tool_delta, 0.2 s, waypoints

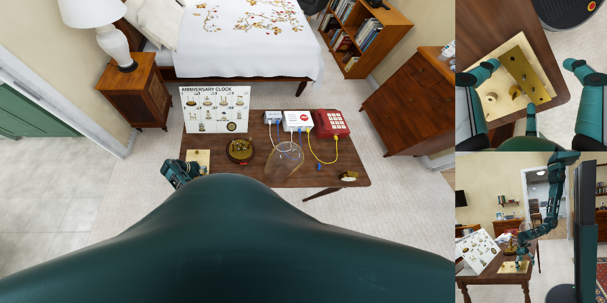R -189 848 277, 0 100 0, -86 0 -51, 119, tips 0 -68 153, 59 34 153, -59 34 153. Base. Head -3 62. Camera 877, 0 89 46, 100 0 0

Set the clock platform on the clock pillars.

R500500501500500500499t500503500i498499500m502499500 B500500500
